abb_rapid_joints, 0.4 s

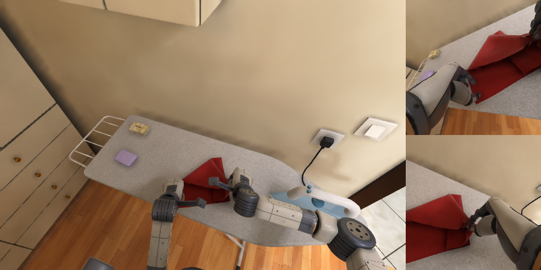R joints 67 -8 -89 88 25 -85 104, 421 194 939, 8 28 -96, 100 -7 6, 0, tips 16 38 125, 20 50 126, 7 45 63, -10 43 56, -22 42 51. L joints -20 16 35 134 27 -83 13, 324 350 898, 7 -9 -99, -90 -42 -2, 11, tips 15 -28 125, 15 -65 125, 6 -44 74, -10 -41 66, -21 -39 59. Torso joints 610. Camera 73 179 1664, 58 21 -79, 35 -94 1
T_ROB_R: MoveAbsJ [67.3,-7.9,-88.8,87.7,24.7,-85.2,104.2], vmax, fine, tool0;
T_ROB_R: g_MoveTo 0.0;
T_ROB_R: Set_thumb [16.5,37.8,125.0];
T_ROB_R: Set_index [20.2,50.4,125.6];
T_ROB_R: Set_middle [6.6,44.9,62.8];
T_ROB_R: Set_ring [-10.0,42.9,55.9];
T_ROB_R: Set_little [-21.9,41.8,51.0];
T_ROB_L: MoveAbsJ [-19.6,16.5,34.8,133.5,26.9,-83.4,12.9], vmax, fine, tool0;
T_ROB_L: g_MoveTo 11.3;
T_ROB_L: Set_thumb [14.8,-28.2,124.7];
T_ROB_L: Set_index [15.3,-65.3,125.3];
T_ROB_L: Set_middle [6.5,-43.6,74.0];
T_ROB_L: Set_ring [-9.6,-40.6,65.6];
T_ROB_L: Set_little [-21.4,-39.0,59.4];
Set_torso [609.8];

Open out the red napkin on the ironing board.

T_ROB_R: MoveAbsJ [67.3,-8.0,-88.8,87.5,24.8,-85.1,104.1], vmax, fine, tool0;
T_ROB_R: Set_thumb [16.7,55.0,118.7];
T_ROB_R: Set_index [19.4,34.5,118.9];
T_ROB_R: Set_middle [6.6,44.6,62.9];
T_ROB_R: Set_ring [-10.1,43.2,55.7];
T_ROB_R: Set_little [-21.3,41.0,51.6];
T_ROB_L: MoveAbsJ [-19.9,16.1,34.6,132.8,26.8,-82.4,12.5], vmax, fine, tool0;
T_ROB_L: g_MoveTo 3.4;
T_ROB_L: Set_thumb [14.8,-34.2,124.6];
T_ROB_L: Set_index [15.3,-61.3,125.3];
T_ROB_L: Set_middle [6.4,-43.7,73.5];
T_ROB_L: Set_little [-21.2,-39.6,58.7];
